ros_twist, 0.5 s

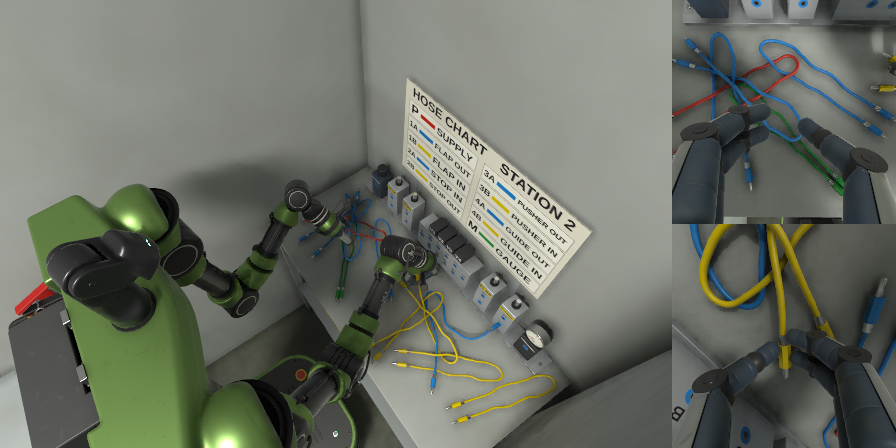R 626 8 34, 1 2 -100, -89 45 0, 6, tips 0 -12 145, 12 10 146, -12 12 147. L 514 224 142, 47 0 -88, -8 -100 -4, 25, tips 0 21 145, 12 -21 147, -12 -21 147. Base. Camera 212 -380 1277, 22 48 -85, 83 -54 -10

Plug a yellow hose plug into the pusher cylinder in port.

right_twist: {linear: {x: 0.015, y: -0.004, z: 0.030}, angular: {x: 0.08, y: 0.06, z: -0.57}}
right_gripper: {position: 0.000}
right_thumb: {thumb_x: 0.000, thumb_y: 0.000, thumb_z: 0.000}
right_index: {index_x: 0.000, index_y: 0.000, index_z: 0.000}
right_middle: {middle_x: 0.000, middle_y: -0.002, middle_z: -0.001}
left_twist: {linear: {x: 0.000, y: 0.000, z: 0.000}, angular: {x: 0.00, y: 0.00, z: 0.00}}
left_gripper: {position: 0.025}
left_thumb: {thumb_x: 0.000, thumb_y: 0.000, thumb_z: 0.000}
left_index: {index_x: 0.000, index_y: 0.000, index_z: 0.000}
left_middle: {middle_x: 0.000, middle_y: 0.000, middle_z: 0.000}
cmd_vel: {linear: {x: 0.000, y: 0.000}, angular: {z: 0.000}}
